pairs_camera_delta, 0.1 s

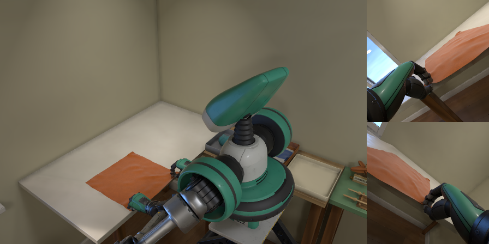R -41 268 1621, -42 60 68, -72 -68 16, 0, tips 16 43 122, 23 56 124, 6 55 124, -10 40 62, -21 40 56. L -208 381 1434, -38 58 72, 66 72 -23, 4, tips 16 -38 123, 23 -58 125, 6 -57 125, -10 -40 66, -22 -39 59. Base. Camera 1072, 0 -86 -51

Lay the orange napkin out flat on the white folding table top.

R: position x=-1 y=-1 z=+1 rotation rx=-1.1 ry=+1.0 rz=-1.7 thumb thumb_x=+1 thumb_y=+6 thumb_z=-2 index index_x=-1 index_y=-3 index_z=-1 middle middle_x=-1 middle_y=-4 middle_z=-1 ring ring_x=+0 ring_y=+0 ring_z=-3 little little_x=+0 little_y=+0 little_z=-2 | L: position x=-1 y=+0 z=+0 rotation rx=-1.3 ry=+0.9 rz=-1.5 grip=-4 thumb thumb_x=+1 thumb_y=-11 thumb_z=-4 index index_x=-1 index_y=+6 index_z=-3 middle middle_x=+0 middle_y=+5 middle_z=-3 ring ring_x=+0 ring_y=+0 ring_z=-3 little little_x=+1 little_y=+0 little_z=-3 | base forward=+0 left=+0 turn_left=+0.0
